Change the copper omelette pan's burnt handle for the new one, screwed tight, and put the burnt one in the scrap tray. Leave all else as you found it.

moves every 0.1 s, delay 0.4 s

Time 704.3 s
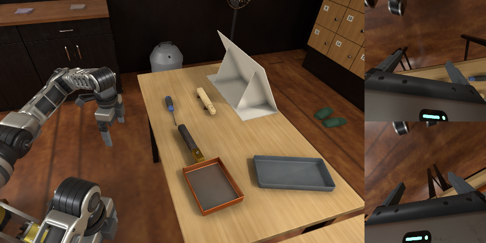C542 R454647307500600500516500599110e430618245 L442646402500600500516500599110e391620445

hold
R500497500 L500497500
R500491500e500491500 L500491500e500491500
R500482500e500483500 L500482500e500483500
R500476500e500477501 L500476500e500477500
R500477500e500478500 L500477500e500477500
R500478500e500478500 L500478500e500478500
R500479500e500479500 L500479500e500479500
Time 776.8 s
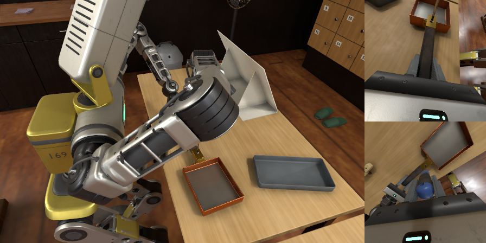C542 R515630397502600499488500401033e510559327 L505673424530557424407500464029e450599508

R500505499500470500500
R500505499500471500500
R500505499500471500500
R500505501499470500500
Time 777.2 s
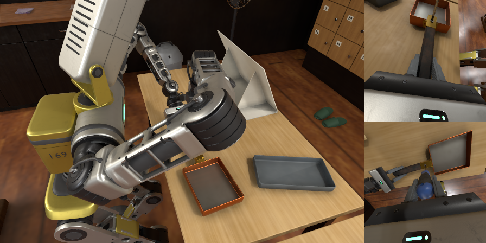C542 R516630397501600501536500407033e513563325 L505673424530557424407500464029e450599508

R500505501499470500500
R500505499500471500500
R500505499500471500500
R500505499500470500500
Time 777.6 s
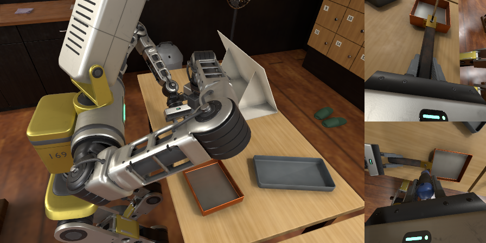C542 R515630397501600502572500430033e516567324 L505673424530557424407500464029e450599508

R500505501499470500500
R502505499500470501500
R500505499500470500500
R500505499500471500500
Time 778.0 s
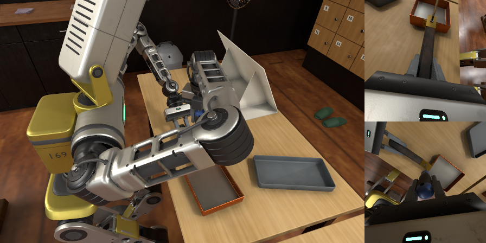C542 R515630397501600502594500467033e518571324 L505673424530557424407500464029e450599508

R500505501499471500500
R500505501499470500500
R500505499500470500500
R500505499500470500500
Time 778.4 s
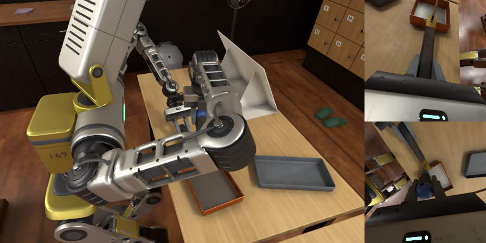C542 R515629397500600502599500510033e520575324 L505673424530557424407500464029e450599508

R500505499500470500500
R500505499500470500500
R500505499500471500500
R500506499500471500500
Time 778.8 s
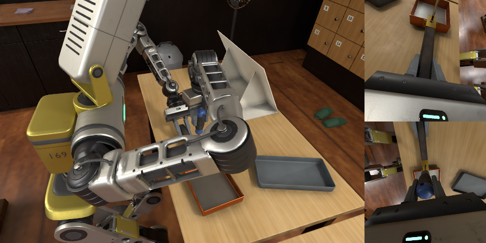C542 R515629397500600501586500551033e522578325 L505673424530557424407500464029e450599508

R500505501499470500500
R500505501499470500500
R500505499500470500500
R501505499500471501500
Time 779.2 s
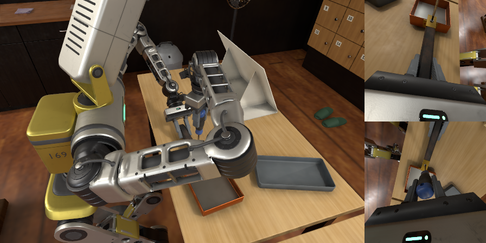C542 R515629397499600502557499582033e523582325 L505673424530557424407500464029e450599508

R501505499500471501500
R500505499500470500500
R500505499500470500500
R500505501499470500500
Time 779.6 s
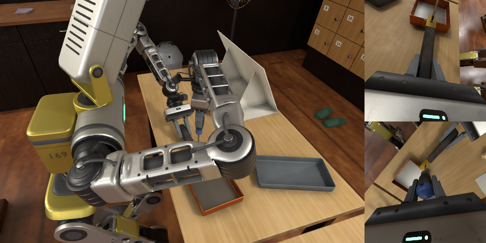C542 R515629397499600501516500599033e524585326 L505673424530557424407500464029e450599508

R500505501499470500500
R500505499500471500500
R500505499500471500500
R500505499500470500500
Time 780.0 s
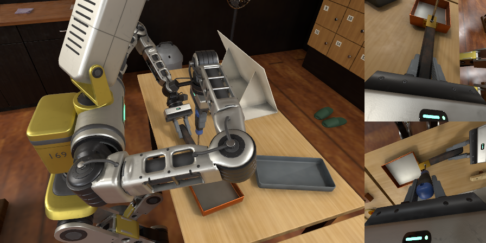C542 R515629397499600501473499596033e525587326 L505673424530557424407500464029e450599508

R500502499500478500500
R500499499
R501499501499501501500
R501499501499504501500
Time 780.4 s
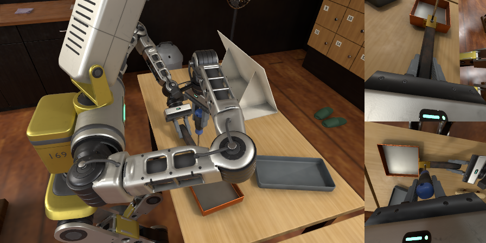C542 R515629397499600500435500576033e526590327 L505673424530557424407500464029e450599508

R500499499500504500500
R499498499
R499497499
R500497500
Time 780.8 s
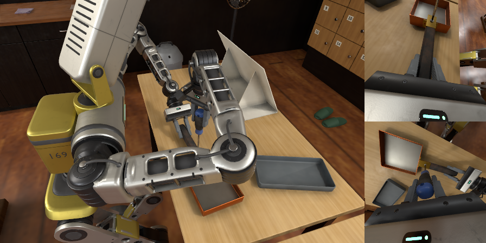C542 R515629397499600499423500564033e526591328 L505673424530557424407500464029e450599508

hold
R500499500
hold
hold
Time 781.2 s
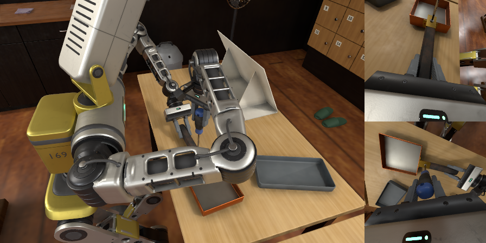C542 R515629397499600499425500567033e526590328 L505673424530557424407500464029e450599508

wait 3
Re499496499
hold
R500500500500510500500e497489498
R500500500500528500500
R500499500500541500500
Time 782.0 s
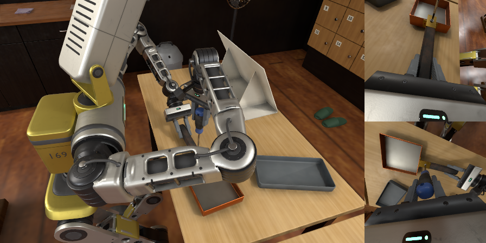C542 R515628397499600499425500566033e526590328 L505673424530557424407500464029e450599508

R500499500500545500500e497489497
R500500500500546500500
R500500501500546500500
R500500501500545500500
